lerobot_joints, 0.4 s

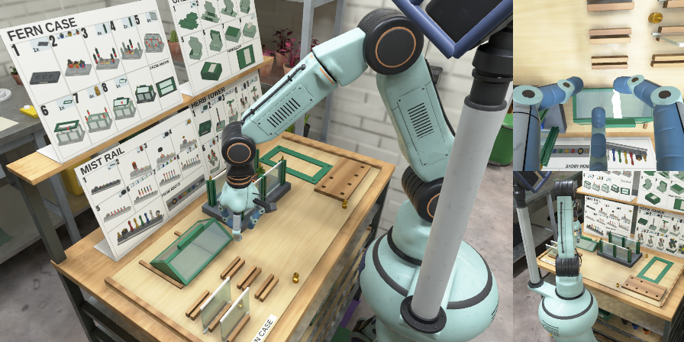R joints -33 19 112 -5 46 -20, 380 238 160, 3 -2 -100, 54 84 0, 39, tips 0 -28 146, 24 14 147, -24 14 146. Torso joints 321. Base. Camera -25 793 810, 44 -69 -57, -84 -54 0
{"j1.pos": -33.2, "j2.pos": 18.6, "j3.pos": 111.8, "j4.pos": -5.3, "j5.pos": 45.8, "j6.pos": -20.1, "grip.pos": 28, "thumb_x.pos": 0.0, "thumb_y.pos": -27.9, "thumb_z.pos": 146.3, "index_x.pos": 24.0, "index_y.pos": 13.9, "index_z.pos": 146.5, "middle_x.pos": -23.7, "middle_y.pos": 13.6, "middle_z.pos": 146.3, "t1.pos": 321.4, "forward.pos": 0.0, "left.pos": 0.0, "turn_left.pos": 0.0}

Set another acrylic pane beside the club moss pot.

{"j1.pos": -44.3, "j2.pos": 24.5, "j3.pos": 103.3, "j4.pos": -4.0, "j5.pos": 49.4, "j6.pos": -11.6, "grip.pos": 28, "thumb_x.pos": 0.0, "thumb_y.pos": -28.0, "thumb_z.pos": 146.3, "index_x.pos": 23.7, "index_y.pos": 13.7, "index_z.pos": 145.9, "middle_x.pos": -23.8, "middle_y.pos": 13.6, "middle_z.pos": 146.3, "t1.pos": 321.4, "forward.pos": 0.0, "left.pos": 0.0, "turn_left.pos": 0.0}
